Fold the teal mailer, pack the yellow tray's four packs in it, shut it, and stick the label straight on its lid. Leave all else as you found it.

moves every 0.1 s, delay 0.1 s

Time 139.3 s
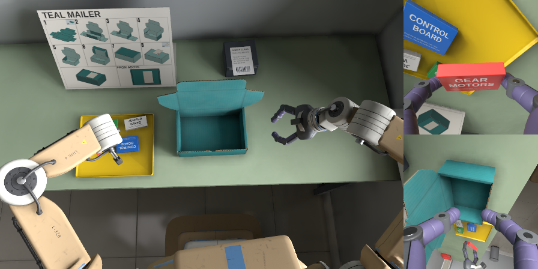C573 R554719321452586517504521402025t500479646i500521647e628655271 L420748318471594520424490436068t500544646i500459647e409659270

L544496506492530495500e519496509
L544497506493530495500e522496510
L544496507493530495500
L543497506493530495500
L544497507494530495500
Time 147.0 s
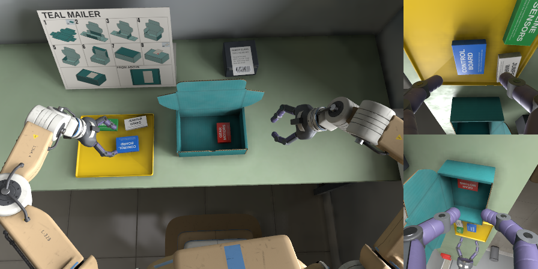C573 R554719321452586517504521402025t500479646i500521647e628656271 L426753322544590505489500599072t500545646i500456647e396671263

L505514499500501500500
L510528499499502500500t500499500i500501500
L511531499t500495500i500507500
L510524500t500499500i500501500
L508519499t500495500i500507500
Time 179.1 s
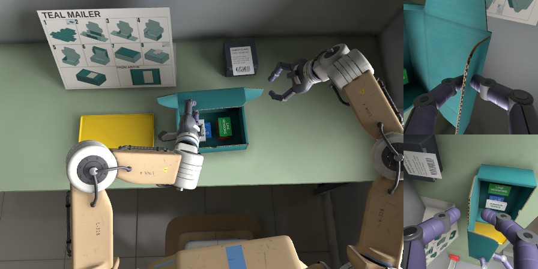C573 R554715353452586516504521402025t500479646i500521647e599655284 L494718338508548587476416549000t500507643i500493645e447651278

L498503499500500500500t500504500i500499498
L498502499
hold
L499504497t500501500i500497500e505499499
L501510492e515497498
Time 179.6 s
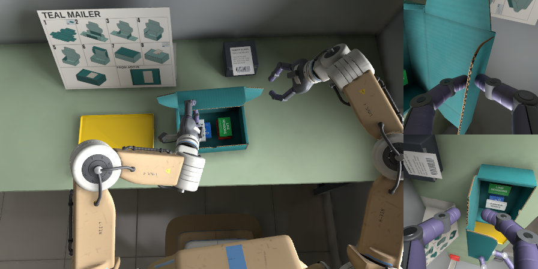C573 R554715353452586517504521402025t500479646i500521647e600655283 L494719338508547588476415548004t500513644i500492644e447652278

L502515490t500506501i500492502e517500499
L501517494t500506501i500492502
L500518499t500506501i500492502
L499515502
L499506501i500497501
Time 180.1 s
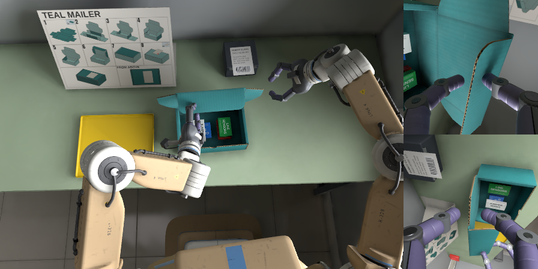C573 R554715353452586517504521402025t500479646i500521647e600655283 L495726335508547588476415548024t500524646i500483646e453653278

L499496497t500496499
L499486496t500495499
L499480497t500494499
L498474498498500500500i500498500
L496470498496500500500
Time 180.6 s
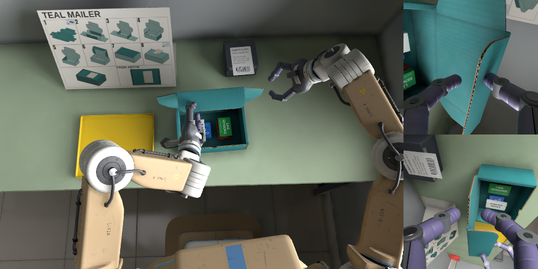C573 R554715353452586517504521402025t500479646i500521647e600655283 L495722335508547588476415548026t500524646i500481647e453651277

L496469494494501500500t500497499
L497471486493502500500t500499500
L490479485490503499500t500501500
L476487491487505498500e446494489
L464493498484507496500e432504488
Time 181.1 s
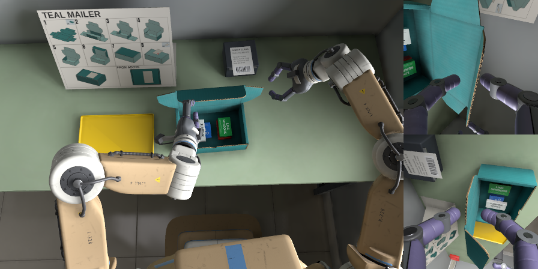C573 R554715353452586517504521402025t500479646i500521647e600655283 L494710332510555583477420556025t500520646i500479647e441640271

L460495501483508495500
L462496504484508495500
L465497508484508496500
L468498513484508495500
L471500519485508495500
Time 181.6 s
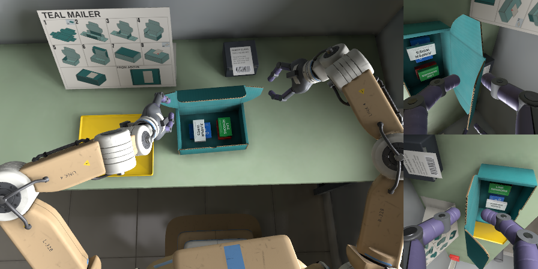C573 R553715353452586517504521402025t500479646i500521647e600655283 L475707332525576560481443580026t500522646i500479647e411645264

L474503524485508495500
L478506526485508495500
L484511526485508494500
L490518525485508494500
L496515519490506495500
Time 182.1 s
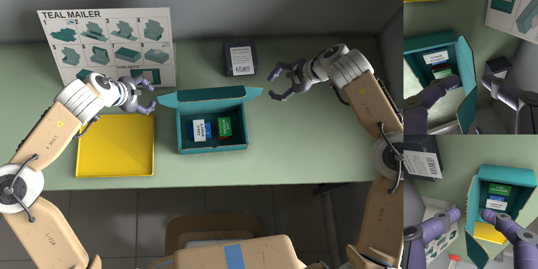C573 R553715353452586517504521402025t500479646i500521647e600654283 L462711344540586532490470595026t500522646i500479647e413651269

L500505509496503497500
hold
hold
hold
R494510502499499499500t500502500i500497499 L505510497499495501500t500498499i500503499
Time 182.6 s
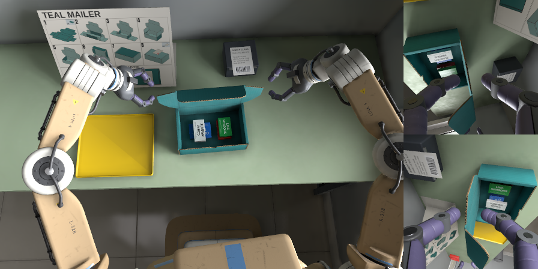C573 R553715353452586517504521402025t500479646i500521647e600654283 L462715349546586521495480598026t500522646i500479647e423654275

R489520506497498498500t500506498i500490497 L510520496498492501500t500494498i500510497
R487522507497498498500t500501500i500498500 L510522496498492500500t500496500i500505500
R489517505498498499500t500504499i500493498 L508517497498494500500
R492513501498499499500t500502501i500499501 L507513497498496501500t500498502i500501502
R495509499499500499500t500503501i500498501 L507509498498498501500t500497501i500503501
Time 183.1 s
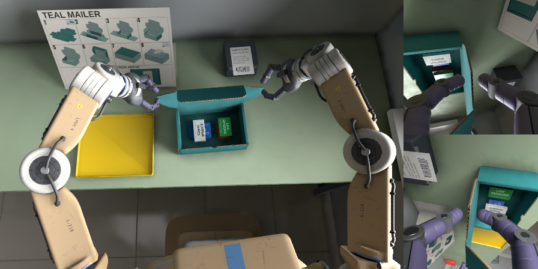C573 R549723356454588511508517402017t500482645i500515646e588661287 L465723348544587523485483597016t500517645i500484646e421659276

R496508498499501499500t500503501 L505507499498499501500t500499500i500503500
R497508497499501499500t500503499i500496499 L504506499498500501500t500493497i500511496
R498505497499500499500t500508497i500487495 L503504499t500499500i500501500
Rt500503499i500496499
Rt500505498i500493497
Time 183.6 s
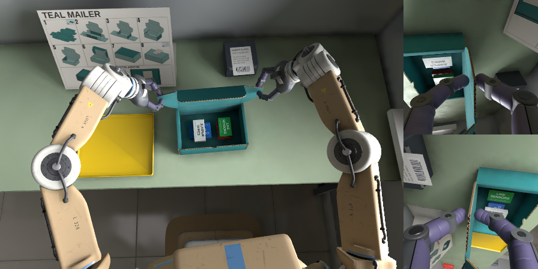C573 R546728357455589509508514401005t500488645i500510645e583665288 L467728349542589520483486598004t500512645i500491645e425661278

Rt500498501i500502502 Lt500496501i500503501
Rt500505498i500493497 Lt500495500
Rt500510496i500485493 Lt500494500i500505500
Rt500513494i500482490 Lt500498499
R501499496500501500500i500482491 L500499497t500495498i500507497
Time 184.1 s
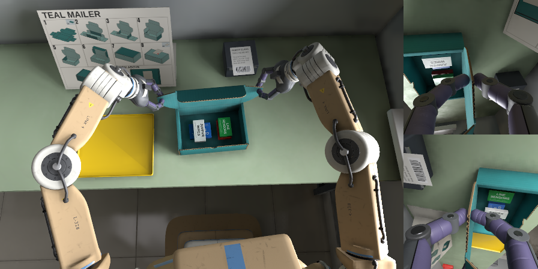C573 R546728357455589509508514401000t500490644i500507644e582665288 L467728349542589520483486598003t500510647i500491647e425661278

R502499494500506501500 L500499496500498500500t500489495i500516492
R502500490499511502500t500512495 L500499494499496499500t500484492i500523487
R502501486500514502500 L501500490500491498500
R502501484501515502500 L502500487502486498500t500484492i500522488
R501501483502517502500 L503500485502483499500
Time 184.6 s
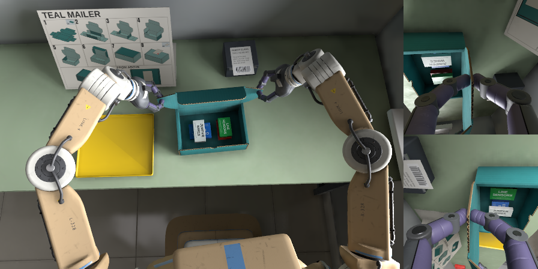C573 R546728354455588515494514401000t500491644i500505644e592663287 L467728347541588523476486596000t500508646i500494646e421661277

R500501484501519501500 L504500485502481499500
R498501485500519502500 L505500486501481498500e488502494
R496501486500519503500 L506500487501481497500
R495501487500518503500 L507500489500481497500
R494501488499518502500 L508500490499481497500
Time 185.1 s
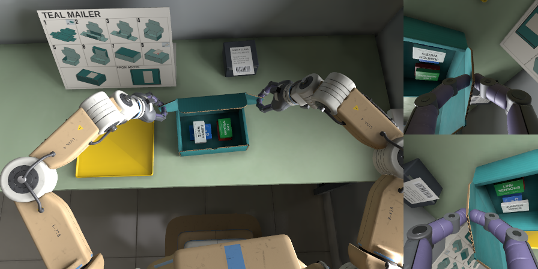C573 R546729348460586531462515409000t500491645i500505644e610666284 L469729341533586538446484583000t500508646i500494646e410663272

R493501488499518503500 L509501490499482497500
R493501489499518503500 L510501490500482497500
R493502489499518503500 L510502490500482497500
R492502489499518504500 L510502491499482496500
R491503490499518505500 L510502492500483495500
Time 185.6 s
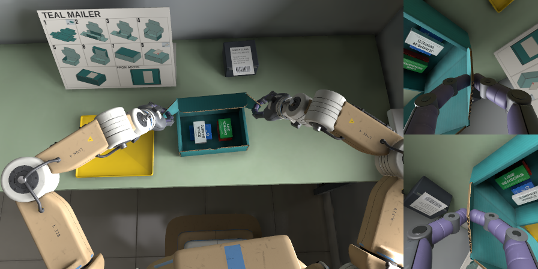C573 R544729343469585542433512427000t500491645i500505644e611668284 L472730337523585548421488560000t500508646i500494646e412663273

R491503491499517505500 L510502493501483495500
R491503491499517505500 L510503493500482495500
R491503492499517505500t500513494i500484492 L511503494500483495500
R490504491500517506500e485499504 L511503494501483495500e519498508
R490505491502517506500e485495503 L511504493503483495500e519497507
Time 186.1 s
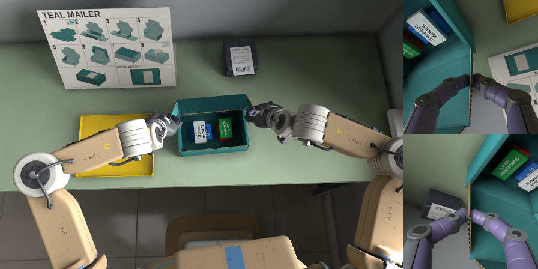C573 R541730339475583550414505449000t500491645i500505644e607669286 L476730334515583554406495534000t500508646i500494646e418663276

R490505492502517506500e483493503 L511505493503483494500e523497507
R491506492502516506500e481492503 L511505494503483494500e524493505
R491507491503515508500e483494502 L510506493504485493500e523492504
R492509491505513509500e487500503 L509508492507486492500e521494503
R493511490507511510500e491510504 L508510491510489491500e521496503
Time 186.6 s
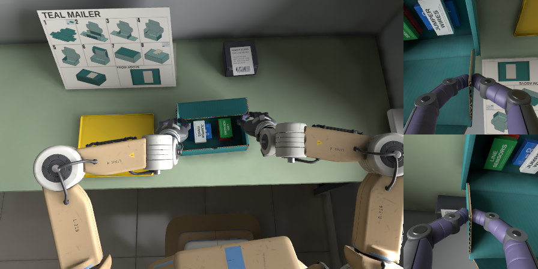C573 R537732335483577561402494480000t500492644i500505644e599665287 L481733331506578563400506502000t500507645i500494646e428660279

R494513488509509511500e495521505 L507512490512492491500e522501504
R496515487511504511500 L505514489513496491500e520509506
R497516488512500509500 L504516489513499493500e519511506
R499516489511496506500 L502515489512503496500e519511505
R501516490511494504500i500482490 L500515490511505498500e516515505
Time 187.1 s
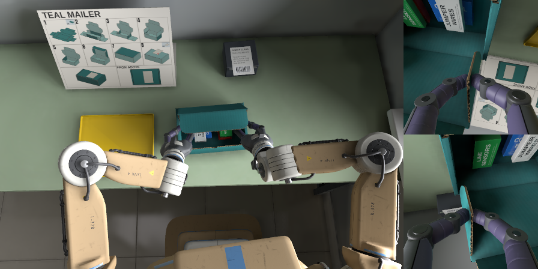C573 R534738331478564574403479490000t500492644i500506645e598673289 L484738327508563577403521493000t500507645i500493646e439661281

R502514491510494502500 L498513492510506500500e515519506
R502513492509495500500 L498513492509506502500t500488494i500519490e521516504
R502507495506496499500 L499507495506504502500t500496498i500508497
L500502497t500501500i500499500
Lt500503500i500497500
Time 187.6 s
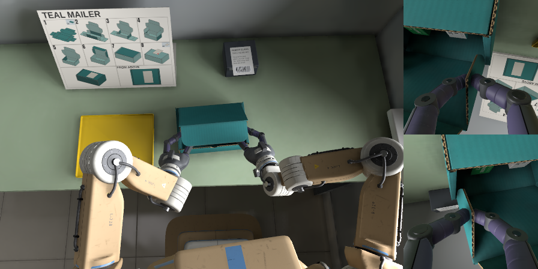C573 R535745327469549582405477478000t500492644i500506645e607681287 L484745323517548586403523506000t500507645i500493647e448668283

Lt500505500i500495500
Lt500507500i500493499
Lt500507500i500494500
Lt500506500
Li500499500
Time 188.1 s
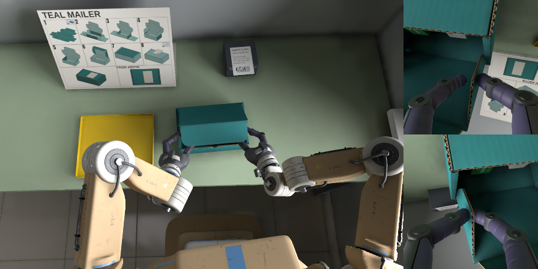C573 R535745327468548582406477476000t500492644i500506645e607679287 L484745323517547586403522506013t500516646i500486646e449668283

hold
Lt500498500
L498499491499504502500t500497500
L494499484499508503500t500501500e469491497
L486498481497507502500t500499500i500499500e448490495
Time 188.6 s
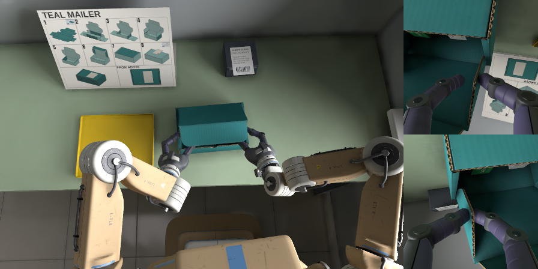C573 R536745327468548582406477476000t500492644i500506645e607679287 L484745322519549585403521510015t500517646i500485646e448667283

Re502503500 L478497481494503500500i500498500e431494489
L473492486491501501500e425495480
L471486492490501503500t500501500i500498500e430494473
L477478498490505506500i500499500e443488470
L484473502491509509500e458480469
